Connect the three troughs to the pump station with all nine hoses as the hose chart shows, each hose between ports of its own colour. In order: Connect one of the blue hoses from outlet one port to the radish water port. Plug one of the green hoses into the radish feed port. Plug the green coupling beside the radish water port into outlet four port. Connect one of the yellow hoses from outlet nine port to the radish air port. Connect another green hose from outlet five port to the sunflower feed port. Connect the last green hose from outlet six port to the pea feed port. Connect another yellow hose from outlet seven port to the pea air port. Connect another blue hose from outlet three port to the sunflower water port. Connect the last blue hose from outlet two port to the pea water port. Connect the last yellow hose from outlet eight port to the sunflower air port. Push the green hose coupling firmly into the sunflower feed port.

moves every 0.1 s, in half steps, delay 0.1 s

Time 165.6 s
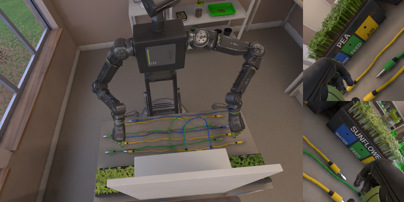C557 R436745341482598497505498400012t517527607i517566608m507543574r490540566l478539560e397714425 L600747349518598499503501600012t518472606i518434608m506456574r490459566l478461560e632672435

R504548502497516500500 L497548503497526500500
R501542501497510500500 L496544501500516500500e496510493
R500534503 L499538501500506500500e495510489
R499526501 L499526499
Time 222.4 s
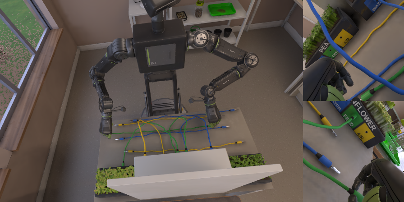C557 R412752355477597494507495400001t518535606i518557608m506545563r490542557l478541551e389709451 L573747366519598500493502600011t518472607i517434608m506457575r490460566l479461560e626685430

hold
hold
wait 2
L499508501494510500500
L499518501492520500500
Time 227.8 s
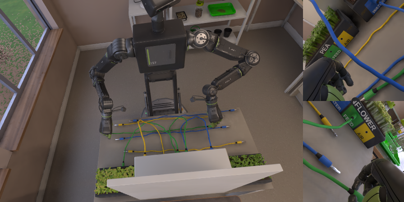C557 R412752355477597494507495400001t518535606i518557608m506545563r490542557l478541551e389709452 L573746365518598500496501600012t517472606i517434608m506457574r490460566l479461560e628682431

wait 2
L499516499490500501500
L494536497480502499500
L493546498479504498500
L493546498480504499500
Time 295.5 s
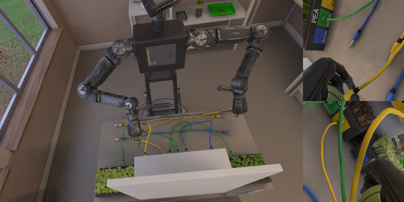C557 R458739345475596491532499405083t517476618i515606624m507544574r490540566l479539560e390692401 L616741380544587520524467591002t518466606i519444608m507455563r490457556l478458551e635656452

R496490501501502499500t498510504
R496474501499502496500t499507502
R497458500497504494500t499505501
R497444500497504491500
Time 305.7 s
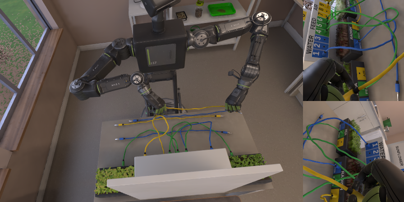C557 R493696356492589455593491466001t518535606i519557608m507545563r490542556l478542551e399661379 L594710361522588459588500547002t518466606i519444608m507455563r490457556l478458551e634643459

R497476450498466486500 L439518442501532501500
R497480448498466483500 L444528438501532501500
R499490446500468483500 L449542435504530502500
R499500443503472483500 L458556435507528502500
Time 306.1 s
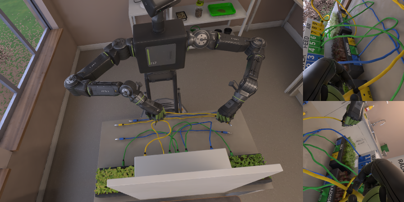C557 R494691344513588454598481490001t518535606i519557608m507545563r490542556l478542551e391660386 L581715348511589456597500524002t517466606i519444608m507455563r490457556l478458551e633669442

R500512439507474485500 L468570437510524502500
R502522438512476486500 L476580443513518502500
R503532439516480491500 L484588454517512500500
R507542444520482495500 L491592464520506501500
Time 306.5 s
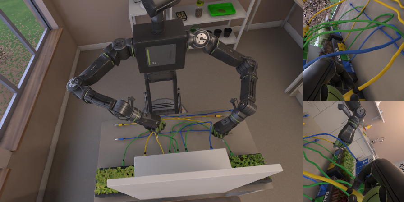C557 R495695330529589465595471506001t518535606i519557608m507545563r490542556l478542551e393663384 L575732334502593464600500508002t517466606i519444608m507455563r490457556l478458551e623686423

R508548451517486498500 L498590472518502499500
R507550458513490499500e550530472 L501582477516500499500
R502546470508494500500e539522480 L500564483510498499500
R500536483506496500500e527518488 L500544489
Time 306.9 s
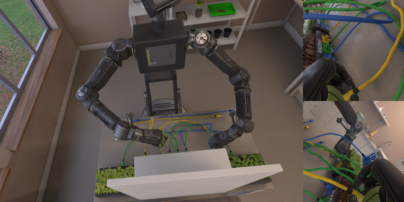C557 R497706320534592479594468511001t518535606i519557608m507545563r490542556l478542551e404671378 L575752328502597477600500506002t517466606i519444608m507455563r490457556l478458551e612694411

R499518496 L499520496500500500500
L499504501
hold
R499498501
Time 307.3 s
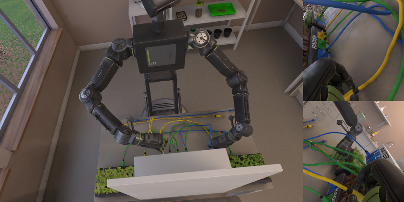C557 R497710318534592481594468512001t518535606i519557608m507545563r490542556l478542551e407674376 L575756327502597478600500506002t517466606i519444608m507455563r490457556l478458551e609697409

hold
hold
L500498500
hold
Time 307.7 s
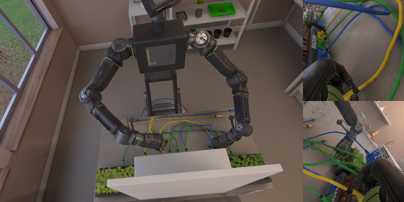C557 R497710318534592481594468512001t518535606i519557608m507545563r490542556l478542551e407674376 L575756327502597478600500506002t517466606i519444608m507455563r490457556l478458551e609697409

hold
L499496501
R499498496 L497492497
R499498490 L495490491
R500498489 L495492489
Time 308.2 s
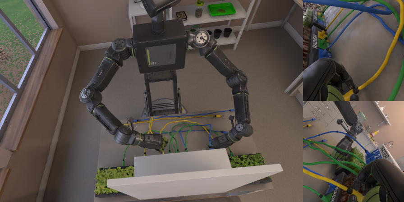C557 R497710317534592481594468512001t518535606i519557608m507545563r490542556l478542551e407674376 L575756326502597477600500506002t517466606i519444608m507455563r490457556l478458551e608696408

R502496487 L497494489
R500496489 L500496489
R499496490 L500496489t502484493
R500496492 L499496490
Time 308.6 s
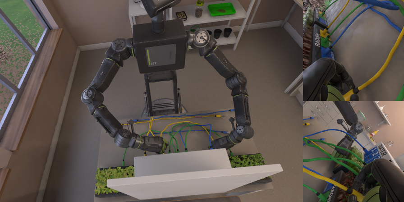C557 R497710314534592481594468512001t518535606i519557608m507545563r490542556l478542551e410674375 L574755323502597478600500506002t517466606i519444608m507455563r490457556l478458551e607696405

R500496492497502500500 L500494492499500499500
R499492496487506498500 L502492496486500497500
R499488501475512497500 L501490499473500498500
R497484503468516495500 L503488500466500499500
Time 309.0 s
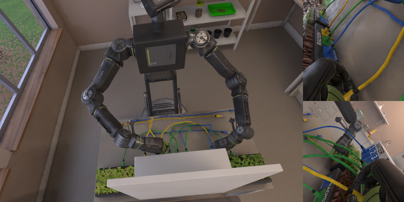C557 R497709312534591474594468511001t518535606i519557608m507545563r490542556l478542551e410674375 L575755321503596471600499506002t518466606i519444608m507455563r490457556l478458551e606696405

R497482500466516493500e467500520 L502486496463500499500
R499488496468516492500e473498518 L502490493463500499500
R500492492469516494500e480498514 L502494493468498498500
R499494490480510497500e491500505 L502494487479498498500
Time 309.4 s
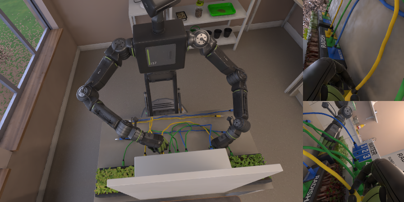C557 R498707311533580450594466507002t518534606i519557609m507545563r490542556l478542551e402674379 L575753320503585448600499506002t517467607i519444608m507455563r490457556l478458551e611699414

R499494487e503500497 L502494484
R498496483 L502494482
R499498484 L502496482
L503496489
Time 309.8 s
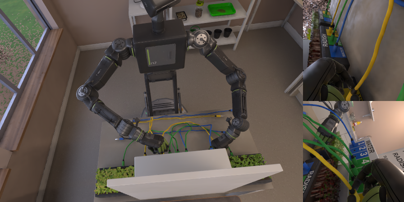C557 R498706309533577445593465507002t519534606i519557609m507545563r490542556l478542551e402674380 L575752318504582443600499506003t518467607i519444607m507455563r490457556l478458551e611701416

hold
hold
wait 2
R497498500t500515492i502485491 L503496497t502487494i503514490
R497498506499502499500t500505498i501494498 L503496503497500500500t501495498i501505497
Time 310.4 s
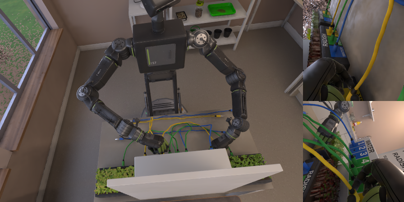C557 R498706308533576444593465507002t519534606i519557609m507545563r490542556l478542551e402674379 L575752317504582443600499506003t518467607i519444607m507455563r490457556l478458551e610701415

R495500518490504498500t500499500i500501500 L504498513489500500500t500501500i500499500
R495502530484504498500t500496501i499503500 L502500523483498500500t500504501i500497500
R499502528489502500500t501494501i499505499 L501500524489500500500t500506501i500496500
Rt500495500i499508499m500499505r500499502l500499504 L500498514494500500500t500504500i499493500m500501505r500502503l501502502
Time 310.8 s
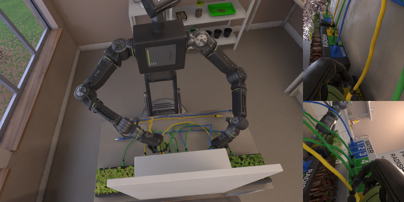C557 R497706310532572439593464507005t519532607i519559609m507545563r490542556l478542551e399673382 L575752319504578437600499506005t518468607i519441608m507455563r490457556l478458551e613701420

Rt499499499i499505499m500498507r500498506l500499503 Lt500501499i499495500m500502507r500503504l500501503
Rm500498507r500500505l501498506 L499500499m500502507r500500505l500501504
R499500501m500500506r500499503l500500503 Lm500500506r500500504
Rt499500500r500500502l500500503 Lm500500504r500500502l501502504
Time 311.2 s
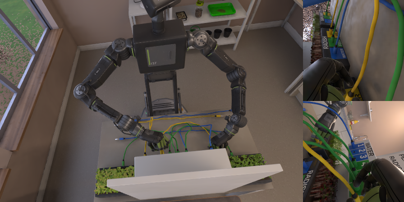C557 R497706312532571437593465507010t518529607i518565608m507543570r490541561l478540555e398673382 L575752320505576435600499506011t518472607i518435608m507457569r490459560l478459554e613702422

Rt499505500i500495500m500501503r500499504l500499503 Lt499495500i500505501m500500503r500501505l501502504
hold
Ri500495500 Li501505500
Ri500495500 Lt500498500i501506500
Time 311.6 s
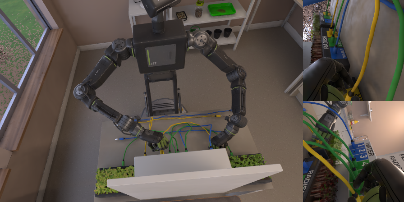C557 R497706312532571437593465507005t517532606i518562608m507544574r490540565l478539559e398673382 L575752320505576435600500506006t517468607i518439609m507457574r490460565l478461559e613702422

R500498500t500501500i501495500 Lt501498500i501506500
Rt500502500i501495500 Lt500498500i500506500
Rt500503500i501495500 Lt500497499i500500499
Rt500503500i500500499 Lt500497500
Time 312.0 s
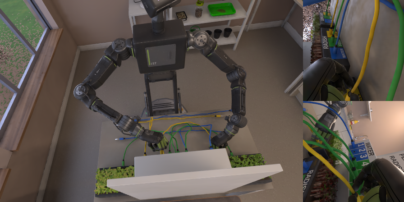C557 R497706312532571437593465507000t517535607i519556608m507544574r490540566l478539560e398673382 L575752320504576436600500506000t518465607i519445609m507457574r490460566l478461559e613702422

Rt500499500i500498499 Lt500498498i501505497
Rt502509495i502489494m500500498r500500499l501501499 Lt502489493i503515492m500500498r500500497l500499498
Rt503517489i504481488m500500497r500500497l501500497 Lt503481487i505522485m500500497l501500497
Rt504524483i505477481m500500497l501500497 Lt503478485i505523483m500500497r500500497l501499497
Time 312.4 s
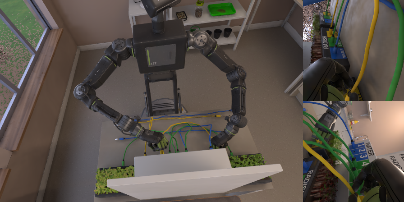C557 R497706312532571437593465507000t518536606i520555608m507544574r490540565l479539559e398673382 L575752320504576435600500506000t518463606i519446608m507457573r490460566l478461559e613702422

Rt503523485i504478483m500500497r500500497l501500497 L500496503t503478485m500500497r500500497l501499497
Rt503522485m500500497r500500497l501501497 Lm500500497r500500497
R497494500t503523484i505478483m500500497 L501496499m500500497r500500497l500500498
R497494494t503522485i505479484m500500497r500500497l500500498 L500496494t503478485m500500497r500499497l500500498
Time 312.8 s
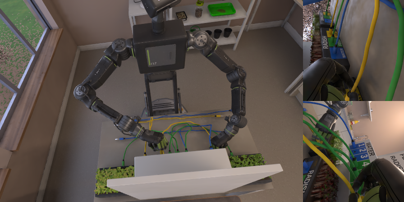C557 R497707312532571438593465507000t518537606i519553607m507544570r490540561l479539555e398673382 L575752320504576436600500506000t518463605i519447607m507457569r490460561l479460555e613702422

R496494487t503518489i504482488m500500497l500500498 L502494487m500500497l500499498
R496494479t503520487i504480486m500500497r500501497l500500498 L502494479m500500497r500499497l500499498
R495496472t503522485i505479484m500500497l500501498 L502494473i505522484m500500497
R495496466t503523484i505478483 L502492468m500499498r500499498l500499499
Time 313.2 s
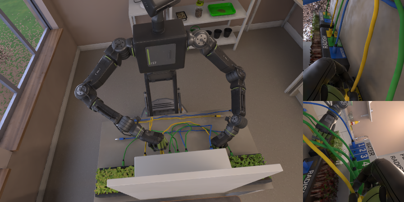C557 R498707311532572438593465508000t518537605i519553607m507544566r491540558l479540553e399674382 L575753319504577436600499506000t519462604i520447606m507457565r490459558l478459552e612702420

R495494463m500501498r499501499l500501499 L504492463t502479487l500499499
R495494466l500501499 L504492463m500498499r500499499
R495494472r499501499 L504492469
R495492474
